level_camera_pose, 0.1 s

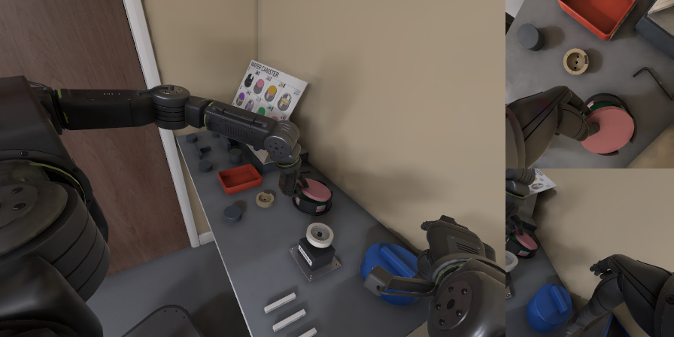R 254 311 200, 23 91 35, 50 -42 76, 81, tips 13 -10 103, 18 89 104, 3 90 105, -11 90 102, -24 88 86. L 144 437 505, 78 59 21, 57 -81 15, 1, tips 14 -30 104, 13 -50 105, 5 -38 53, -9 -36 47, -18 -35 43. Base. Camera 1352, -1 58 81, 100 1 0
R563578300523591535550458576081t500500500i500500500m500500500r500500500l500500500 L536609376578559521557419515001t500500500i500500500m500500500r500500500l500500500 B500500500

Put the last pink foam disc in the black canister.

L536612376578559521557419515000t501493498i501507498l501501501
